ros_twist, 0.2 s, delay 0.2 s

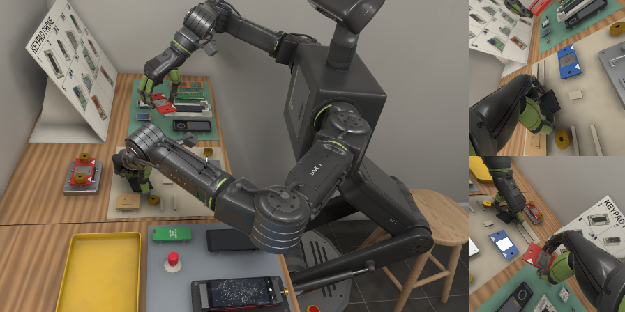R 464 4 121, 1 0 -100, 88 48 1, 40, tips 14 19 124, 24 74 126, 6 75 125, -10 43 56, -22 42 51. L 493 204 2, 0 0 -100, -44 90 0, 29, tips 16 -16 107, 16 -77 107, 7 -44 73, -10 -40 65, -21 -39 59. Camera 374 932 656, -11 -79 -60, -99 4 12

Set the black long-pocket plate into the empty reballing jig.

right_twist: {linear: {x: 0.000, y: 0.000, z: 0.000}, angular: {x: 0.00, y: 0.00, z: 0.00}}
right_gripper: {position: 0.026}
right_thumb: {thumb_x: 0.000, thumb_y: 0.000, thumb_z: 0.000}
right_index: {index_x: 0.000, index_y: 0.000, index_z: 0.000}
right_middle: {middle_x: 0.000, middle_y: 0.000, middle_z: 0.000}
right_ring: {ring_x: 0.000, ring_y: 0.000, ring_z: 0.000}
right_little: {little_x: 0.000, little_y: 0.000, little_z: 0.000}
left_twist: {linear: {x: 0.001, y: 0.002, z: 0.000}, angular: {x: 0.00, y: 0.00, z: 0.00}}
left_gripper: {position: 0.027}
left_thumb: {thumb_x: 0.000, thumb_y: 0.000, thumb_z: 0.000}
left_index: {index_x: 0.001, index_y: 0.025, index_z: 0.005}
left_middle: {middle_x: 0.000, middle_y: 0.000, middle_z: 0.000}
left_ring: {ring_x: 0.000, ring_y: 0.000, ring_z: 0.000}
left_little: {little_x: 0.000, little_y: 0.000, little_z: 0.000}
